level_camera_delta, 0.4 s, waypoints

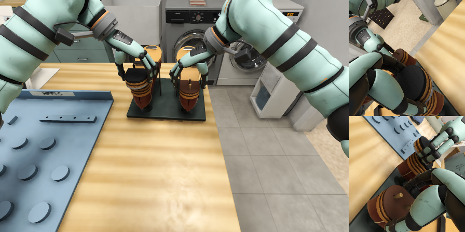R 43 263 359, 1 100 3, -100 0 10, 65, tips 13 0 104, 17 78 106, 4 78 105. L -99 233 349, 0 100 0, -100 0 7, 55, tips 12 -5 104, 18 -73 105, 3 -73 105. Base. Head 0 29. Camera 398, 0 74 67, 100 0 0

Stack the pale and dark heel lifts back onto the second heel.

R500495500500499500506t500497500i500503500m500502500 L500500500500500500484t500494500i500504500m500503500 B500500500
